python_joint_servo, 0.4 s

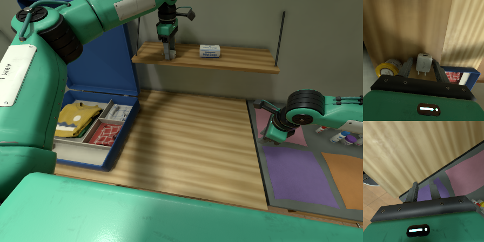R joints 106 62 -113 133 80 -75 4, 455 -265 191, 18 0 -98, 91 -38 16, 30. L joints 105 22 -95 62 100 -95 -58, 742 157 358, 3 0 -100, -99 14 -3, 58. Torso joints 643. Base. Head 9 52. Camera 131 10 647, 61 9 -79, 15 -99 0
right.servo_j([1.857, 1.089, -1.980, 2.322, 1.388, -1.308, 0.063])
right.gripper.move(0.030)
left.servo_j([1.830, 0.380, -1.654, 1.078, 1.754, -1.665, -1.014])
left.gripper.move(0.058)
torso.move(0.643)
base.move(0.000, 0.000, 0.000)
head.move(0.152, 0.899)

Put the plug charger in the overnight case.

left.servo_j([1.830, 0.378, -1.654, 1.076, 1.754, -1.667, -1.014])
left.gripper.move(0.050)
head.move(0.149, 0.899)
